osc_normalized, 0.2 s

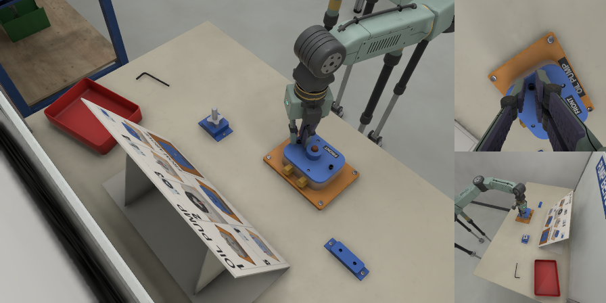R 738 273 75, 0 0 -100, -85 53 0, 13. Base. Camera 1191 578 766, -36 -45 -82, -78 63 -1

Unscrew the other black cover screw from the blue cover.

[-0.004, 0.006, -0.001, 0.000, -0.002, -0.689, 0.78, 0.000, 0.000, 0.000]
